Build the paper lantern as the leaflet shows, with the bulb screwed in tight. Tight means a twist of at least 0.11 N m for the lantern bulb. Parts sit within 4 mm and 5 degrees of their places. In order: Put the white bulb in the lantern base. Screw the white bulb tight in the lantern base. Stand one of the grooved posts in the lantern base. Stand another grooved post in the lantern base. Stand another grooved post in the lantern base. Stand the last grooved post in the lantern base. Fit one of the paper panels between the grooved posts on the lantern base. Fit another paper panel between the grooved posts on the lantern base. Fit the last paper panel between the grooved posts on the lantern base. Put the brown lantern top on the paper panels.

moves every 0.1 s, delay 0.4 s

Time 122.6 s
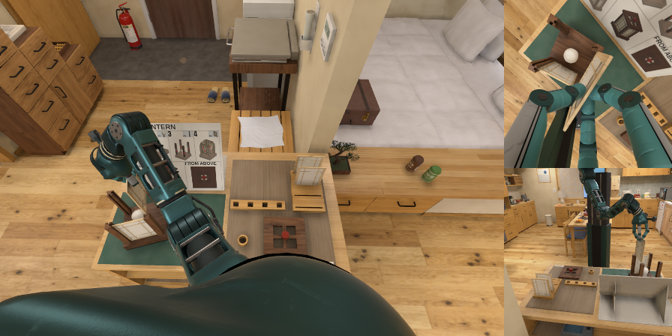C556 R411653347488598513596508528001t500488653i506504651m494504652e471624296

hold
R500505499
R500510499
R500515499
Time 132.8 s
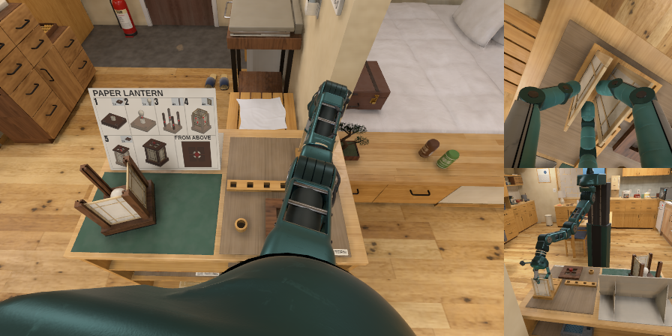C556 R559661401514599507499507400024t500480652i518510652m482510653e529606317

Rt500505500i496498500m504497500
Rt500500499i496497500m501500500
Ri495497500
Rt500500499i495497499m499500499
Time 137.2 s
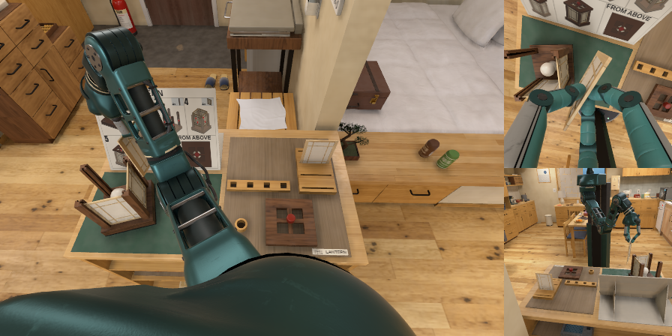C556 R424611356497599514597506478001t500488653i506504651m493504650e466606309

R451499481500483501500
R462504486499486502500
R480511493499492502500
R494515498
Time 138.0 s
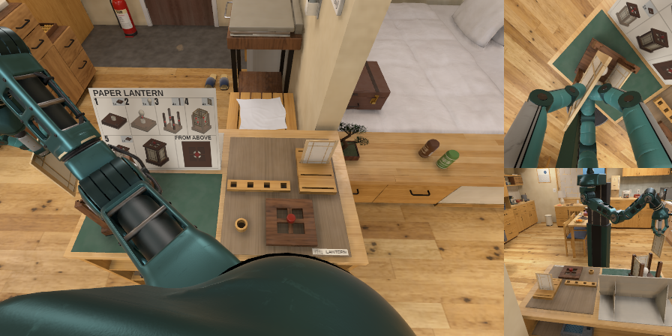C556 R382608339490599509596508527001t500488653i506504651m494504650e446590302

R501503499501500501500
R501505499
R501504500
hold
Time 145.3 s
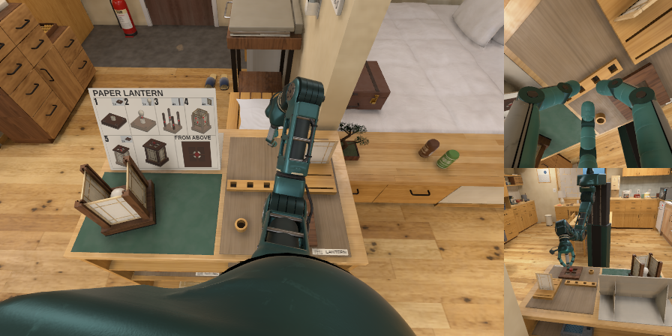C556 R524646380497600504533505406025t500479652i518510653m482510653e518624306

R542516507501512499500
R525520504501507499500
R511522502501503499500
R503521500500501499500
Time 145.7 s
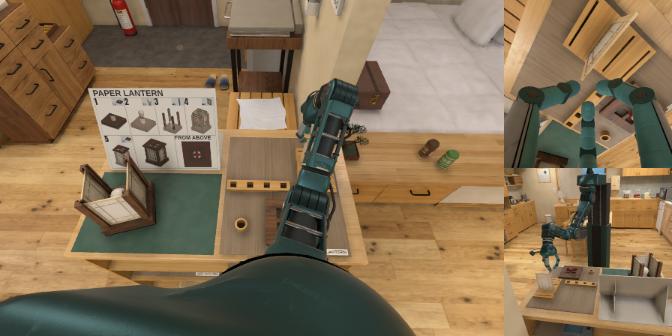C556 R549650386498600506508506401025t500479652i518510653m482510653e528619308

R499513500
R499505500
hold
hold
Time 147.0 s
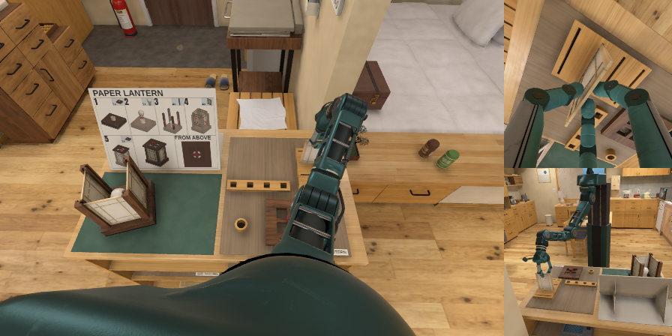C556 R559660387500600507499507400013t500485652i513508653m487507653e532618307

R500499500t500507497i493496496m507496496
R500492500t500511495i490494493m511493493
R500485500t500513494i488493492m513492492
R500481500m511493493
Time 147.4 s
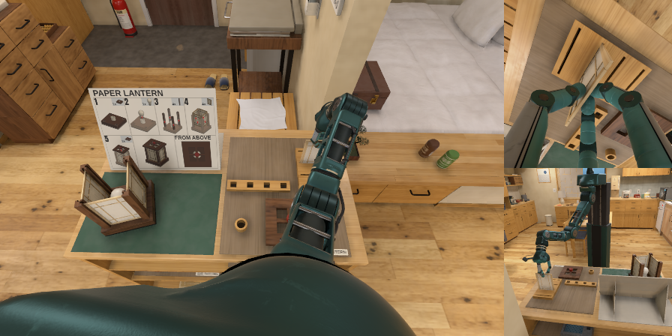C556 R559660387500600507499507400006t500487654i509505654m491505654e532618307

R500482500i490494493
R500488500t500512494i489493493m512493493
hold
hold
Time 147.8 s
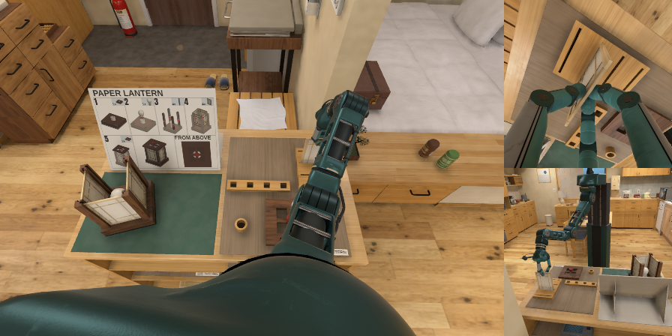C556 R559657387500600507499507400001t500488653i506504652m493504652e533618307

hold
R492493503500491500500
R482486507501480500500
R470480511502466500500
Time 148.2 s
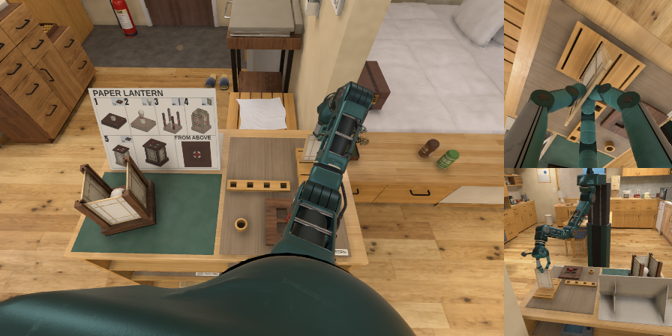C556 R559652387500600507498507400001t500488653i506504652m494504652e533616308

R460478512503456499500
R455475514505450496500
R455476514506448494500
R456477515507448493500
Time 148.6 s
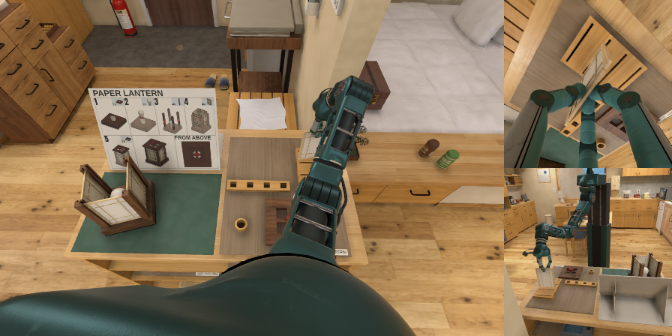C556 R554648389499600508518508402001t500488653i506504652m494504652e533615310

R456477516508450491500
R456476518510451488500
R456475521511451486500
R455475524513451484500
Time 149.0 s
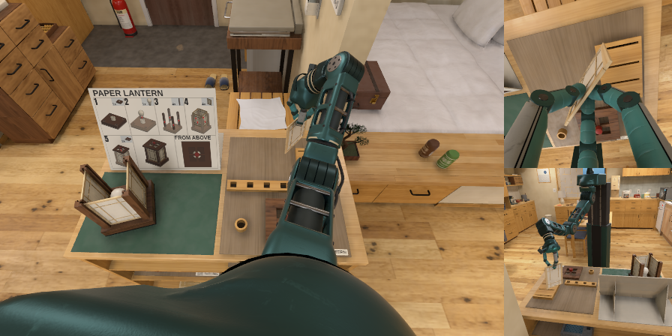C556 R535638395498599513579509440001t500488653i506504652m494504652e531607317

R453474525515452482500
R451473526517452480500
R450471525519452480500
R450471522519452480500
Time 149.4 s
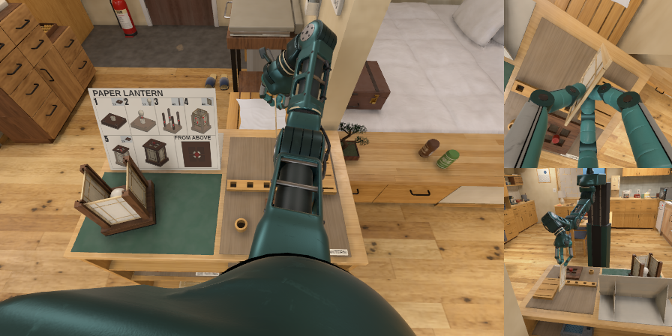C556 R517628403502596528600496508001t500488653i506504652m494504652e523594325

R452472518519452481500
R453473513518453482500
R454475507516453482500
R455476500515453482500
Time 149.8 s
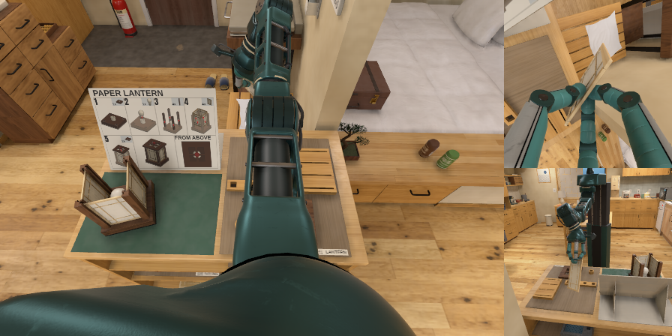C556 R496616415499585553566461564001t500488653i506504652m494504652e509580331

R455478495513453482500
R455480489511453481500
R454481483509453479500
R452483477508453477500
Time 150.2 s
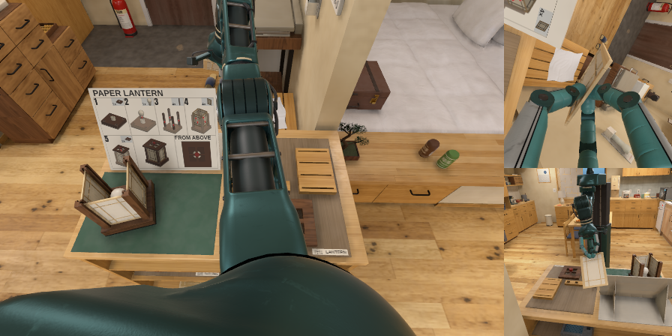C556 R476605419478572565501433574001t500488653i506504652m494504652e497572332

R450485472508454476500
R449489466507454475500
R448493462507455473500
R448497459507456473500
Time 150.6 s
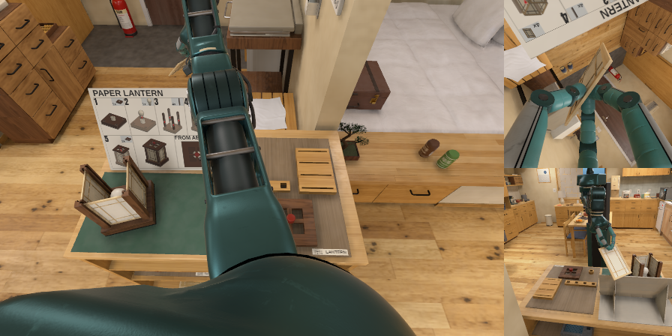C556 R456597413456573553438433541001t500488653i506504652m494504652e487568331

R448501457507456474500
R449505458506454476500
R451508459505452476500
R453512459505451478500
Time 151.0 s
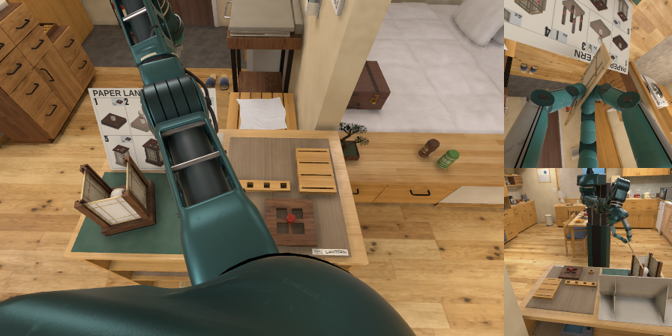C556 R435593398458585532410462482001t500488653i506504652m494504652e471567325

R455515459505450480500
R458517459504450481500
R461517460503451483500
R468518464501458488500
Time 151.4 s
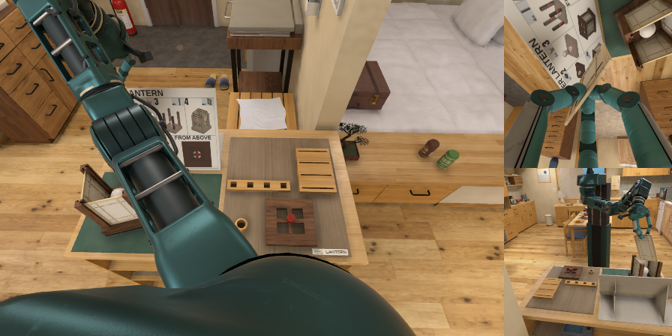C556 R414595380474595516435495424001t500488653i506504652m494504652e454573315

R477518471500467492500
R488518483500481496500
R497517494
R501511500
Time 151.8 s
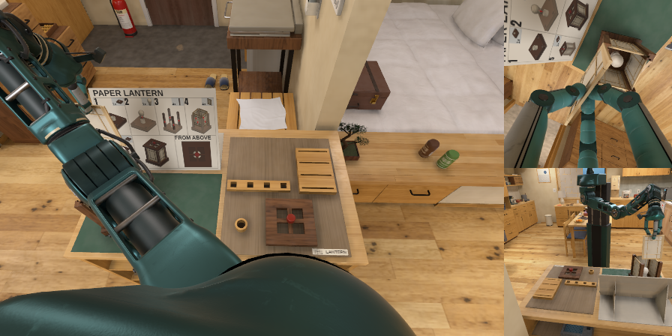C556 R397603363492599509503509400001t500488653i506504652m494504652e444581304

hold
hold
hold
R500502499500499500500
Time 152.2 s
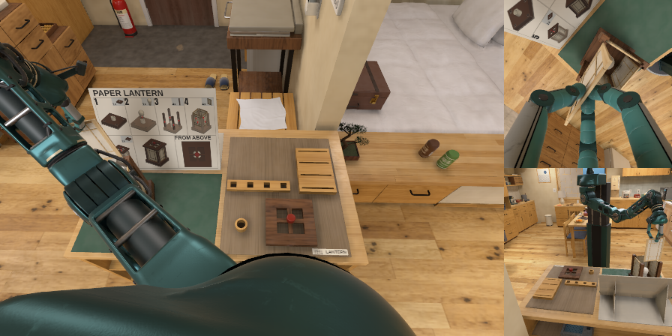C556 R392610356496600508526508404001t500488653i506504652m494504652e442588299

R500505499
R500506499
R500505500
R500505500
R500506500
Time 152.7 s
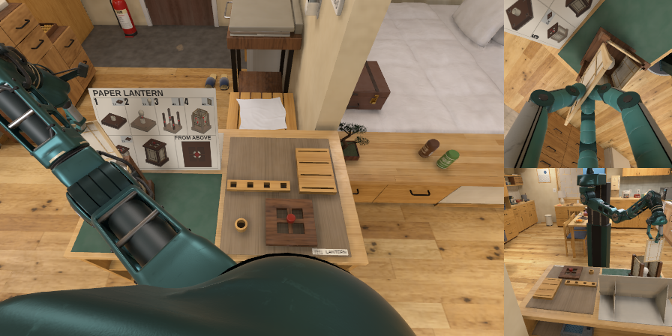C556 R392611356496600507527508404001t500488653i506504652m494504652e443589299

R500504500
hold
hold
R501505500
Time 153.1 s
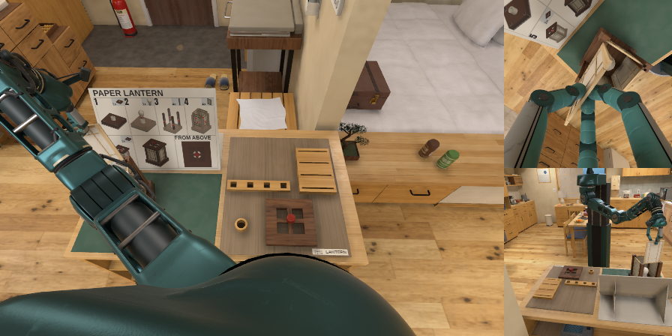C556 R392613356496600507527508404001t500488653i506504652m494503652e443591299

R501510500
R500514500
R500517501
R500526500
R500533500
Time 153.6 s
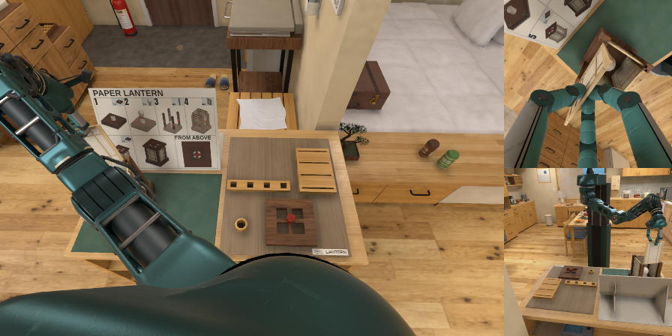C556 R392615356496600507527508404001t500488653i506504652m494503652e444592299

R500537500
R500537500
R501538500
R501537500
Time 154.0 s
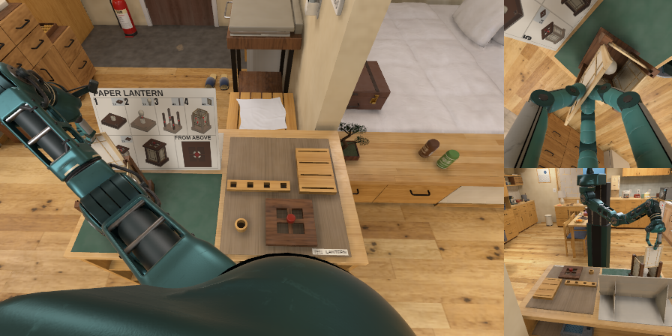C556 R392623357496600507527508404001t500488653i506504652m494503652e445596298

R501534500
R500528500
R500521500
R500514500
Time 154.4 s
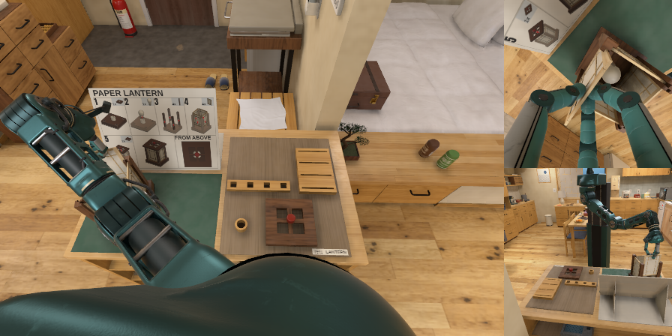C556 R392639357496600507527508404001t500488653i506504652m494503652e448603295

R500507500
hold
hold
Rt500509495i492495495m508495495
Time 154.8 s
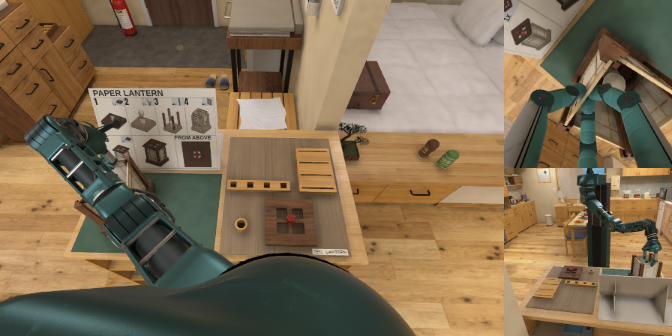C556 R392651357496600507527508404001t500488653i506504652m494503652e449607294

Rt500503498i497498498m503498498
Rt500499500i501500500m499500500
Rt500499500i501501500m499501500
Rt500499500i502501500m498501500
Rt500498500i502501500m498501500
Rt500495499i506503500m494503500
Rt500493499i508505500m492505500
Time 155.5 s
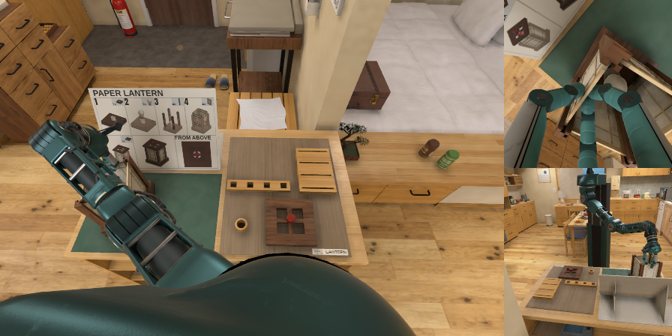C556 R392653357496600508527508404004t500486654i508504652m493504652e450608294

Rt500497499
hold
hold
hold
R500489500t500495500i505503500m494503500
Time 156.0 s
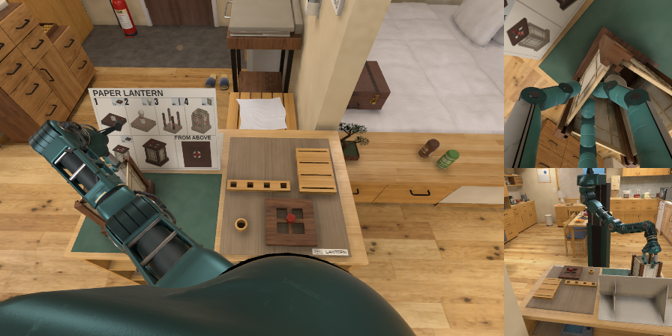C556 R392653357496600507527508404018t500480653i514508652m486508652e450608294

R502478500t500489500i510506500m490506500
R513470496501505501500t500489500i510506500m489506500
R529470492501512501500t500493500
R546480489500518502500
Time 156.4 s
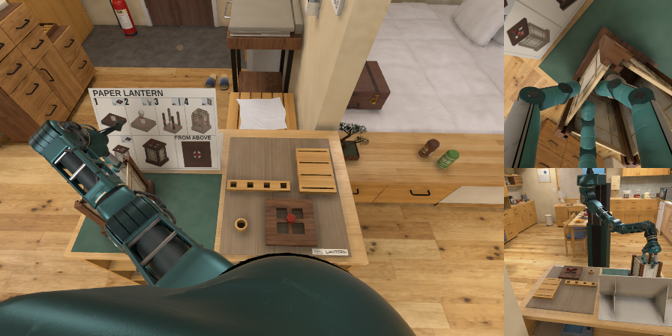C556 R392653357496600507527508404022t500480652i517510652m483510652e450608294

R558493488499521502500
R565504489498522501500
R565511491497521499500
R564516492496520499500
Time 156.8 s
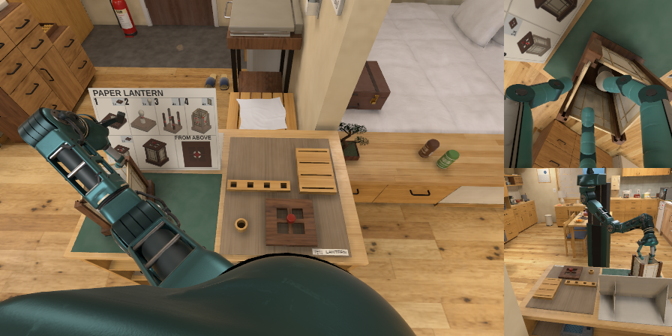C556 R400641355495599509516510402046t500468653i527515652m473516652e451611293

R564518492495520499500
R564518492495520499500
R564519491496520499500
R563520491497520499500
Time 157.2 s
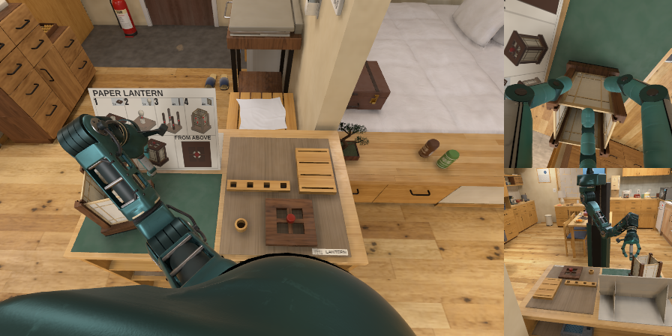C556 R427643350496600509485508401048t500468653i528516652m472516652e462623290

R562519490497520498500
R561519489497520498500
R561519489497520499500
R561519489498519499500
